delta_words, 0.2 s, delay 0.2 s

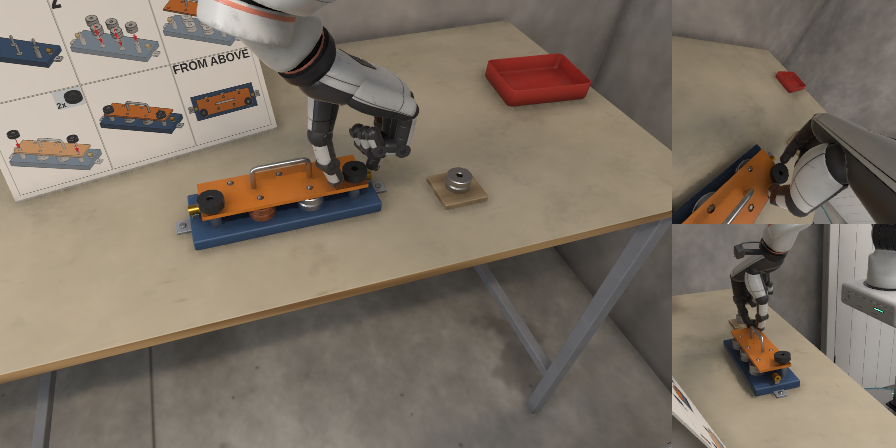R 25 432 531, 0 100 -4, 84 2 54, 23, tips 22 35 177, 22 98 178, 9 62 105, -14 57 94, -30 55 85. Camera 507, 0 72 70, 100 0 0

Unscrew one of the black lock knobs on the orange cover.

R down 1 cw 18 tipright 1 close 1t500500500i500499500m500500500r500500500l500500500
